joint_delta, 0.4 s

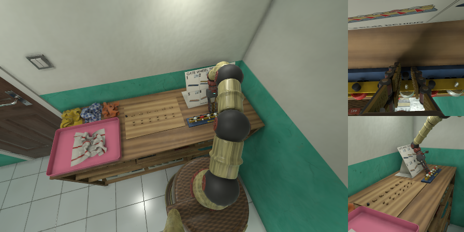R joints 23 51 25 59 -12 74 -17, 553 -284 33, -52 0 -85, 0 -100 0, 21. Torso joints 257. Base. Camera 47 171 934, 50 -13 -86, -25 -97 0

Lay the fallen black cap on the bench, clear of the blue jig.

R494542479465491558503500 B500500500
